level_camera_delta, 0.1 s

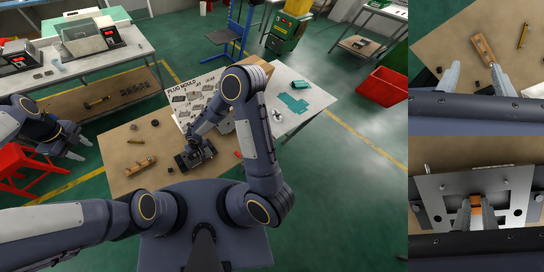R -42 735 309, 0 100 0, -86 0 -52, 16. L -449 470 208, 0 100 0, 6 0 100, 50. Base. Camera 787, 0 86 50, 100 0 0

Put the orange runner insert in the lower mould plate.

R500504500500500500534 L500500500 B500500500
